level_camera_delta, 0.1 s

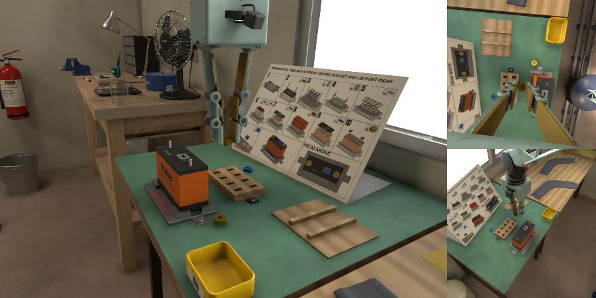R 9 167 570, 1 100 0, -90 0 -43, 24. Camera 325, 1 34 94, 100 -2 0

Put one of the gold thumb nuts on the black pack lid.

R485493510500482501490
